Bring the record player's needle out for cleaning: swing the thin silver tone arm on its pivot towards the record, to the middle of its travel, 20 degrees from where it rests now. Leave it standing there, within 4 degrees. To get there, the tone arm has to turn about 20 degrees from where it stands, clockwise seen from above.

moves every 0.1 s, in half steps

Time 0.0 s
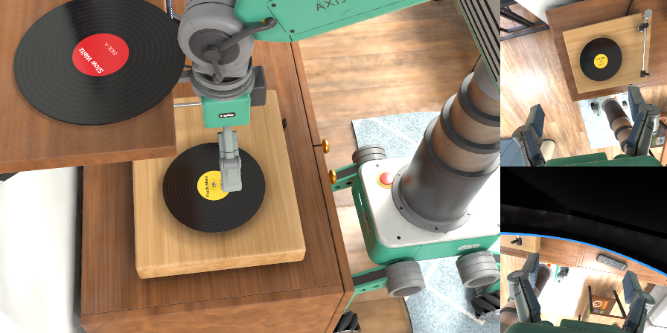C559 R481667470500600500486500599116e549565493 L496657352500600500486500599116e571563342

R502496500 L502498500500500500481
L503500508
L505504519500500500463
L508512543
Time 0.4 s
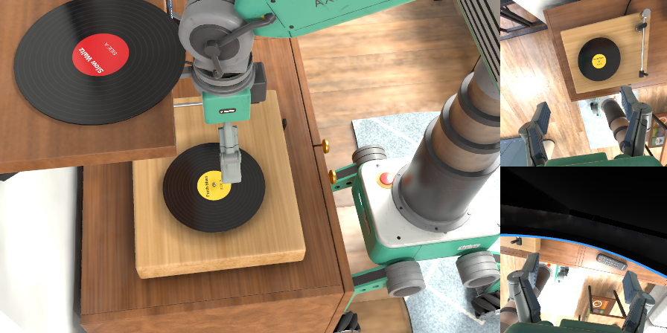C559 R481667470500600500486500599116e549565493 L496658354500600500486500599104e571564343

L513524571500500500460
L516530591500500500481
L516532595500500500479
L516534593e482520541
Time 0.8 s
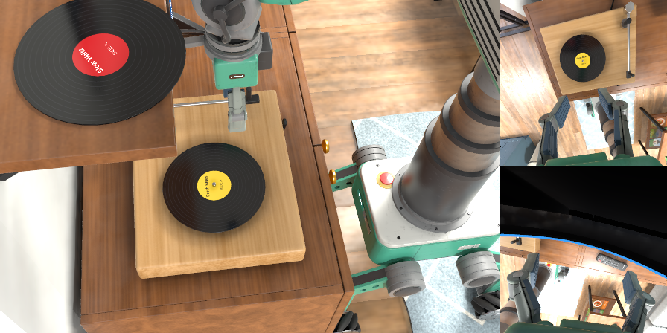C559 R481667470500600500486500599116e549565493 L499665374501600499486501599044e569565354

L516538591e476524526
L516540591e468528515
L513542587e464532514
L515546585502502502500e462538518
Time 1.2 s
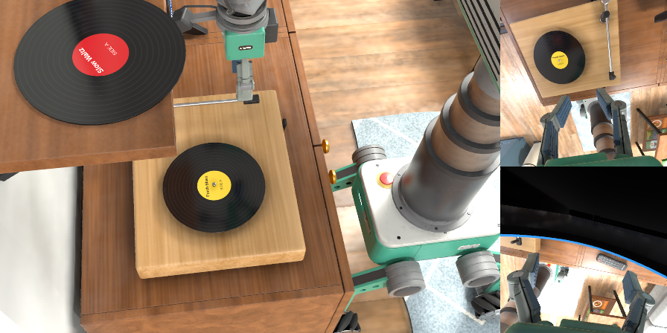C559 R481667470500600500486500599116e549565493 L501674393501600499486501599044e564571359

L514550583e458544516
L514556581e451552513
L513562575e447560512
L509564559e449564510
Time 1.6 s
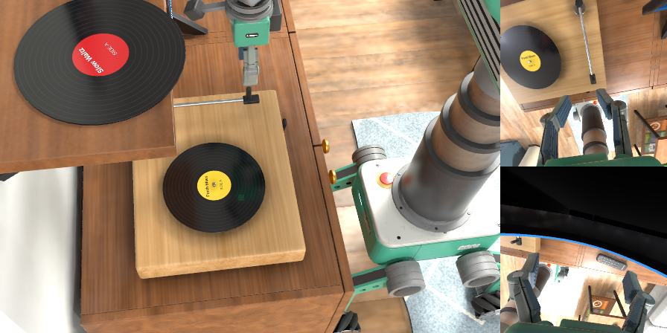C559 R481667470500600500486500599116e549565492 L503685408500600500487501599044e555580363

L508566543e452562505
R504496497 L506554525e462552500
L506536511e473538498
L502518502e485522496
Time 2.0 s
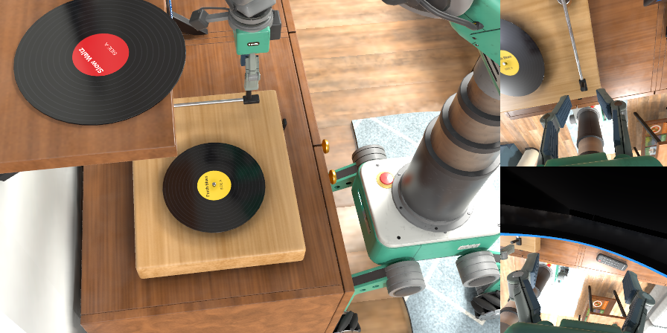C559 R481667470500600500486500599116e549565492 L504697414500600500487500599044e548590363

hold
L502498498
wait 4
L504494497
hold
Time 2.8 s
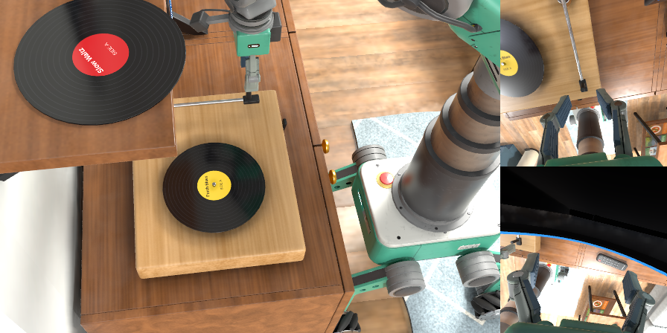C559 R481667470500600500486500599116e549565492 L504697414500600500487500599044e548591363

hold
hold
L502508498
L501522496e483526492
L501540496e472540490
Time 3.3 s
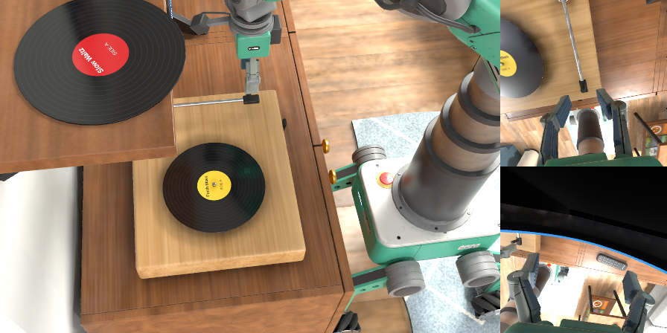C559 R481667470500600500486500599116e549565492 L504700414500600500487500599044e547592362

L501550496e470548490
L502542498500500500500e475544494
L504526497e483532494
L502508500
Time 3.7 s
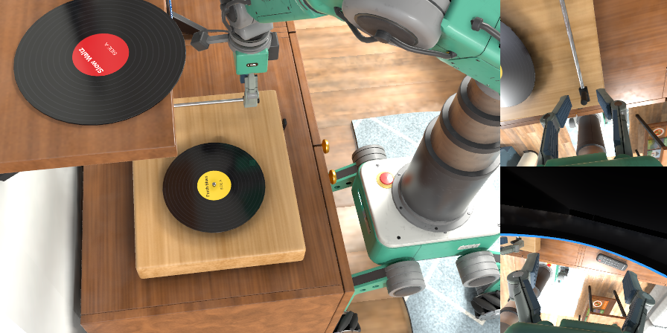C559 R481667470500600500486500599116e549565492 L504709414500600500487500599044e542600360

hold
hold
L502496498500500500464
hold
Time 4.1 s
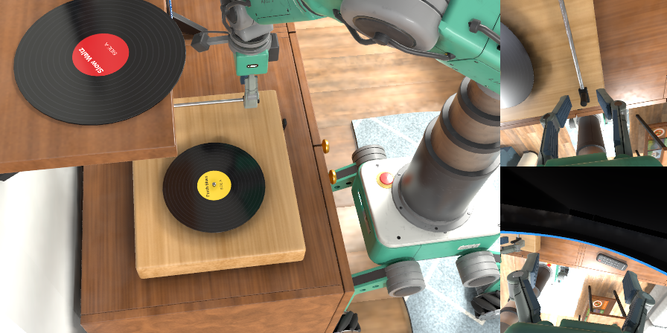C559 R481667470500600500486500599116e549565492 L504709414500600500487500599043e542600361

hold
L504498497
hold
hold
hold
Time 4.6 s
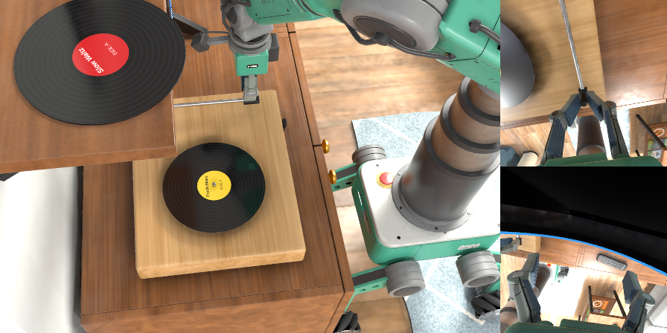C559 R481667470500600500486500599116e549565492 L504709414500600500487500599011e542600360

L503498493500504500496
L504498485500508500500
L504498473500516500500
L505498463500524500500
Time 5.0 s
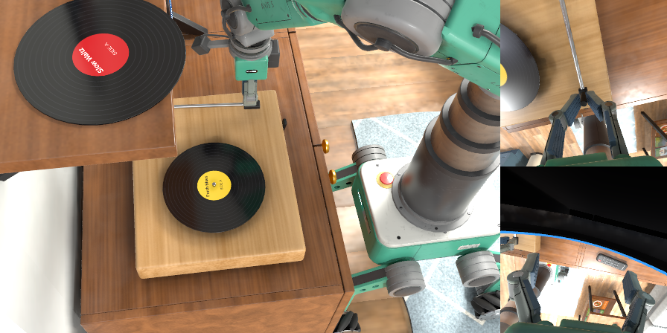C559 R481667470500600500486500599116e549565492 L504709410500600500495500600011e542599358

L504498457500528500500
L501498455500528500500
L500498460500526500500
L499498468500522500500
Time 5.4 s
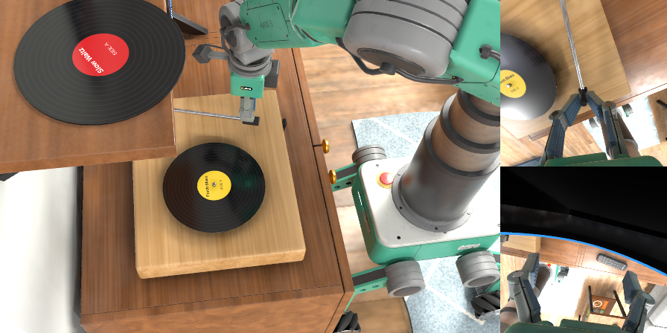C559 R481667470500600500486500599116e549565492 L504709402500600500515500599011e541598350

L498498476500516500500
L500498484500510500500e493512481
hold
hold
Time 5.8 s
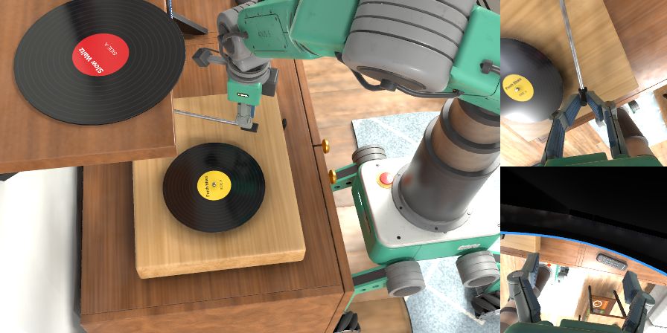C559 R481667470500600500486500599116e549565493 L503709399500600500521500598011e541599346

hold
L504498499500500500533
hold
hold
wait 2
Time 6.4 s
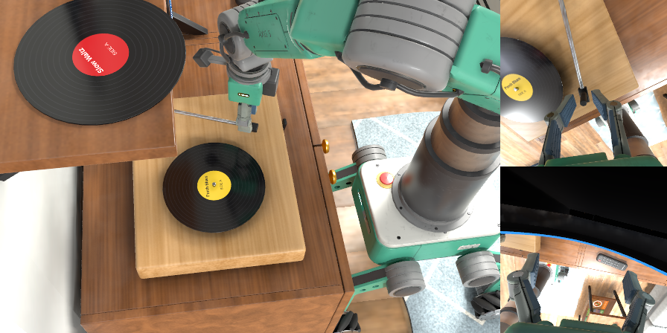C559 R481667470500600500486500599116e549565493 L504709399500600500522500598041e541599346

hold
L502494498
L502482498
L504462499
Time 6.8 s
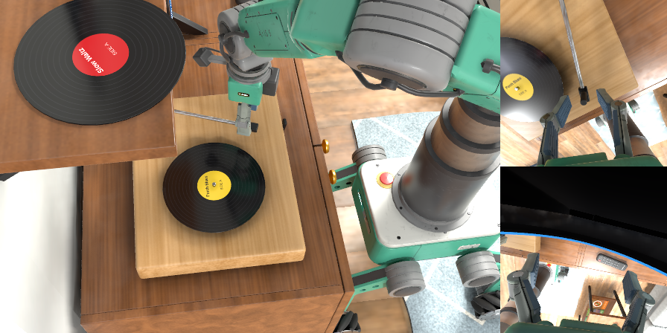C559 R481667470500600500486500599116e549565493 L504708399500600500522500598044e541598346

L516430498
L529408494
L543410490e536442470
L553430486e532452471
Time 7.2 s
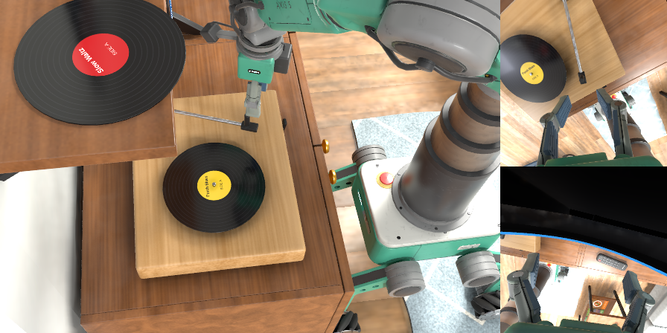C559 R481667470500600500486500599116e549565493 L509692398500600500521500598044e548587342

L547458489e523468480
L533478493e513484492
L518492495e504498497
L508496497e498504498
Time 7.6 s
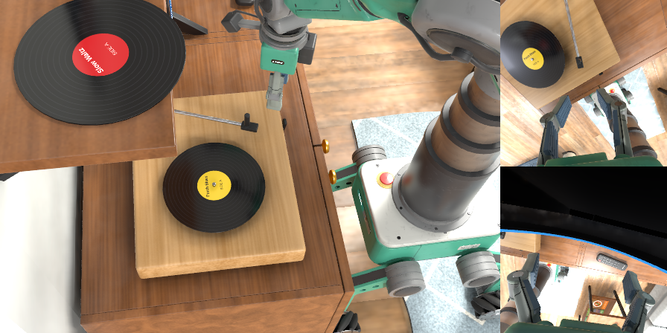C559 R481667470500600500486500599116e549565493 L516687397500600500522500598044e552581339

hold
R502496498
hold
hold
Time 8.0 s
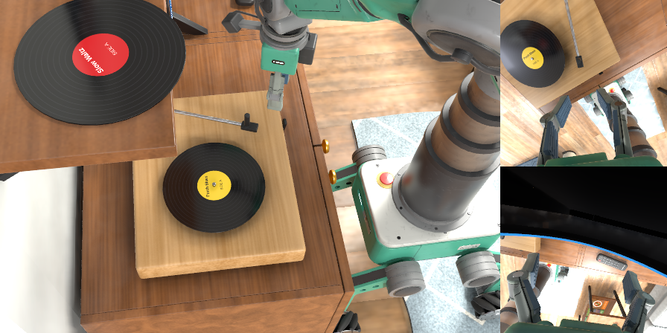C559 R481667470500600500486500599116e549565493 L516687397500600500522500598044e552581339

hold
hold
hold
hold
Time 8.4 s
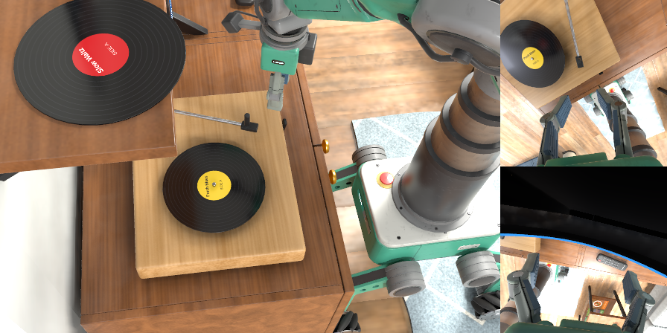C559 R481667470500600500486500599116e549565493 L516687397500600500521500598044e552581339

hold
hold
hold
hold
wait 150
done
